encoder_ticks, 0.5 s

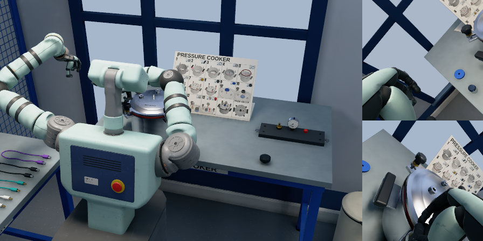R joints 131 11 -84 77 125 -120 154, 468 148 1032, 0 -1 -100, 93 -38 1, 0, tips 16 29 89, 16 44 92, 6 37 62. L joints 93 106 -49 109 127 -96 60, 475 381 1140, 0 0 -100, -100 2 0, 28, tips 13 -11 91, 13 -67 92, 6 -37 62. Torso joints 178. Base. Camera -988 -570 1924, 81 26 -52, 30 -96 -1
3542,2175,1096,2923,3467,686,3795,0,16,29,89,16,44,92,6,37,62,3104,3255,1490,3288,3495,955,2726,28,13,-11,91,13,-67,92,6,-37,62,178,0,0,2048

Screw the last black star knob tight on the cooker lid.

3542,2176,1096,2921,3466,686,3793,1,15,37,91,16,43,92,5,37,63,3105,3252,1491,3287,3494,952,2728,28,14,-11,91,13,-67,92,6,-37,62,178,0,0,2048
